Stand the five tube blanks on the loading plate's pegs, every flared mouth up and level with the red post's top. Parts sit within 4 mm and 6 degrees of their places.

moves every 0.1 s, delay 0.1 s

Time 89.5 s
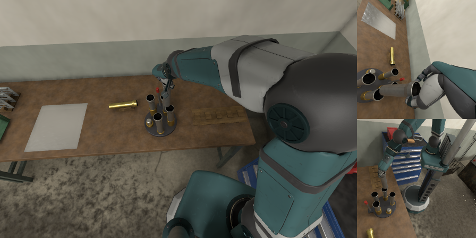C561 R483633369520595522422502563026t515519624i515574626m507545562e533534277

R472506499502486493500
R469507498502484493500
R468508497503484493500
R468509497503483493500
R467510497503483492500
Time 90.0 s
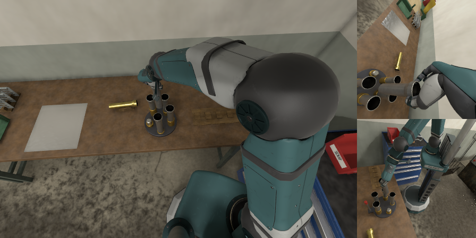C561 R469637369525591532409511541026t515519624i515574626m507545562e525538282

R466514498503483493500
R468519498503484493500
R471525497503485494500
R474531497503487494500
R477537498502489496500
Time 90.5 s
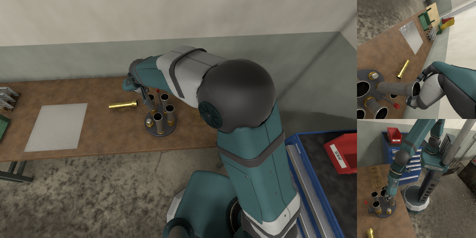C561 R453647369526586545404522514026t515519624i515574626m507545562e514547289

R480542499502491497500
R483541498501494498500
R486536497501496499500
R490528497501497500500
R493520498
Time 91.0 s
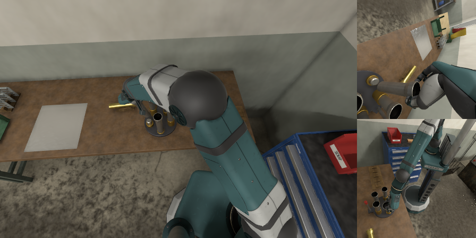C561 R444667368525583550404527503026t515519624i515574626m507545562e505559295

R496511498
R499505499
R500501499
hold
hold
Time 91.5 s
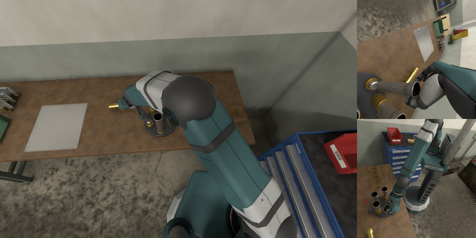C561 R442672368524583550404526502026t515519624i515574626m507545562e503561296

hold
hold
hold
hold
R501500499
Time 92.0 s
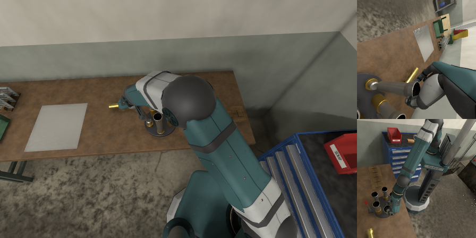C561 R442672368524583550404526502026t515519624i515574626m507545562e503561296

R502502498
R503504497500499499500
R504505496
R505505497
R506504499
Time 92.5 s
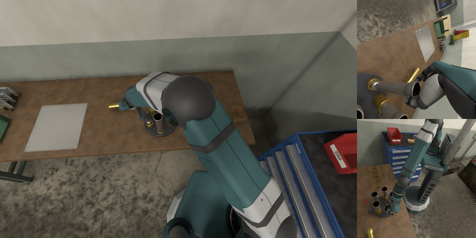C561 R443674367524583550404527501026t515519624i515574626m507545562e503561296

R506503500500501500500
R506502501500502501500
R508502501500505503500
R511502500500508506500
R514502500501511509500
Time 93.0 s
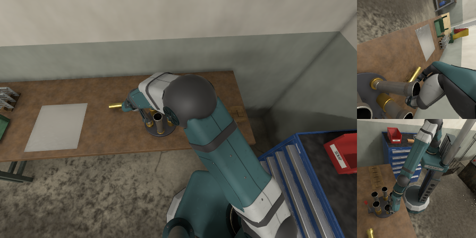C561 R447676367524584549403524506026t515519624i515574626m507545562e504560297

R515502499502511511500
R514505498502511511500
R513508498502509510500
R510511498502506507500
R506510499501503503500
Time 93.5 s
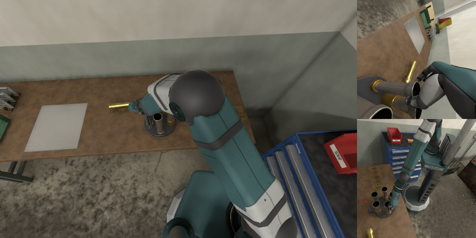C561 R453679366517586548403506524026t515519624i515574626m507545562e507560298

R502507499
R501503500
hold
hold
R500500500500500500500
